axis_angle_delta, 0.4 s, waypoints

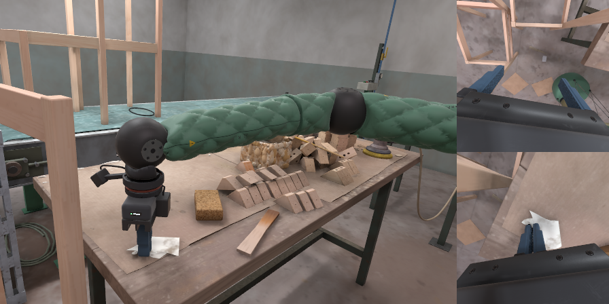R 701 432 764, 1 -2 -100, 73 -68 2, 4. L 558 735 951, 0 0 -100, 0 -100 0, 110. Camera 261 684 1125, 66 -69 -31, -70 -71 8

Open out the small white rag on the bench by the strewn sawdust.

right position: 0.1 -0.2 -0.2; rotation: 0.50 0.82 0.28 0.2; gripper: 0.6
left position: 0.0 0.0 0.0; rotation: -0.50 0.42 -0.76 0.1
